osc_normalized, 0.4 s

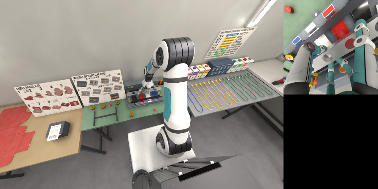R 558 -23 103, 4 2 -100, 100 -2 4, 34, tips 0 -31 146, 97 -34 141, 13 18 146, -13 18 146, -95 -34 142. Base. Head -14 54. Camera 14 169 837, 56 -14 -81, -25 -97 0

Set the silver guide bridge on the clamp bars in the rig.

[0.000, 0.005, -0.041, 0.000, 0.000, 0.000, 0.76, 0.000, 0.000, 0.000, 0.000, 0.000, 0.000, 0.000, 0.000, 0.000, 0.000, 0.000, 0.000, 0.000, 0.000, 0.000, 0.000, 0.000, 0.000, 0.000, 0.000]
